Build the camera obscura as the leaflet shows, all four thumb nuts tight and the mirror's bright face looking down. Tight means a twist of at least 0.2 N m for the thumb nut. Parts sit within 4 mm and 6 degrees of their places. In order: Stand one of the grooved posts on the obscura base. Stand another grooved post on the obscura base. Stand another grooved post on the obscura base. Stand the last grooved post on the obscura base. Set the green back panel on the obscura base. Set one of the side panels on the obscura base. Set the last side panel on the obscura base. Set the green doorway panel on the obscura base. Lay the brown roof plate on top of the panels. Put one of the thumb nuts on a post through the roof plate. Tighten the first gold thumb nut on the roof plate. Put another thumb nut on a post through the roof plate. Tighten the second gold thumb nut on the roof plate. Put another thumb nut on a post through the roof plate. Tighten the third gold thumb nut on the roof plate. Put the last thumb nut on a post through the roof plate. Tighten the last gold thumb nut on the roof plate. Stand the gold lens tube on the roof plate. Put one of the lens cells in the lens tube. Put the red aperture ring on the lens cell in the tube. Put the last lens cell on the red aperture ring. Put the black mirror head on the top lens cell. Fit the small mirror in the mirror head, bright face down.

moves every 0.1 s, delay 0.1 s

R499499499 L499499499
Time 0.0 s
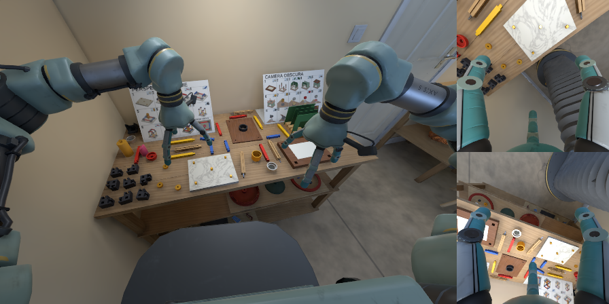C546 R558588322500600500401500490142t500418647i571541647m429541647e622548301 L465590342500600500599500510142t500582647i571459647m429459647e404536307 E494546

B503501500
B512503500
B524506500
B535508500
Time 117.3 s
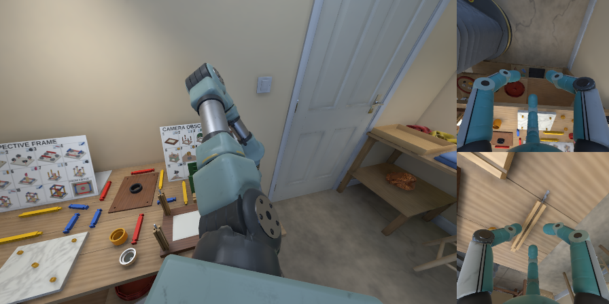C535 R525644370500600500596500526042t500470646i525514646m475515646e487527366 L381614207500600500436500423049t500533647i528484646m472484647e404565141 E420535

R500525497
R500522498500500500500
R500516499
R500510500
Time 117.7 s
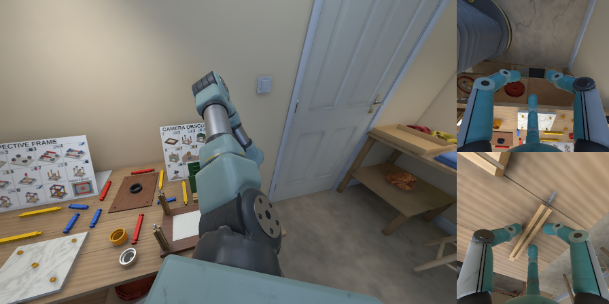C535 R525651369499600500596501527042t500470646i525514646m475515646e490533369 L381613207500600500436500423049t500533647i528484646m472484647e404565141 E420535

hold
hold
hold
R501499499
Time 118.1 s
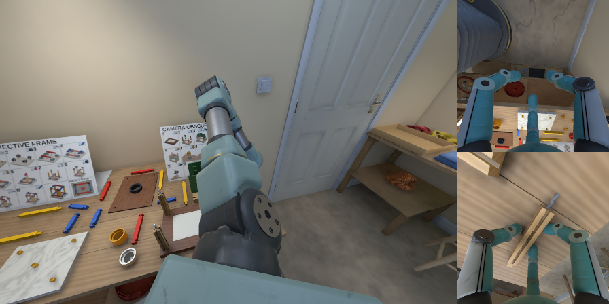C535 R525655369500600500596500527042t500470646i525514646m475515646e491535370 L381614207500600500436500423049t500533647i528484646m472484647e404565141 E420535

Rt500504500i496498500m504498500
hold
Rt500504500m504497500
Rt500504500i496498500m504497500
Rt500504500m504497500
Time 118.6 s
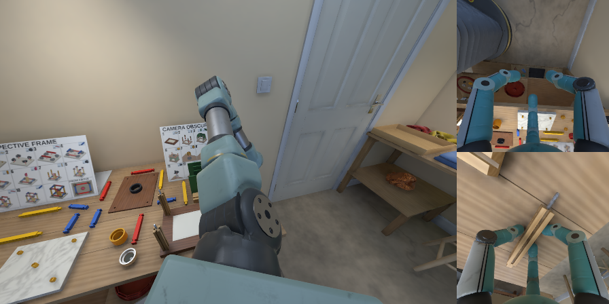C535 R525655369500600500596500527033t500475646i521512646m479512646e491535370 L381614207500600500436500423049t500533647i528484646m472484647e404565141 E420535

Rt500504500i496498500m504498500
Rt500502500i496498500m504498500
Rt500499500i496498500m505497500
Ri496497500
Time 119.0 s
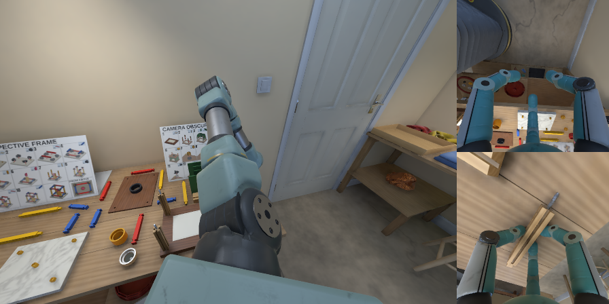C535 R525655369500600500596500527026t500477647i517511647m482511647e491535370 L381614207500600500436500423049t500533647i528484646m472484647e404565141 E420535

Ri496497500m505497500
R500497499i496497500m505497500
R500494499i495497500m505496500
R500487499i495496500m506496499
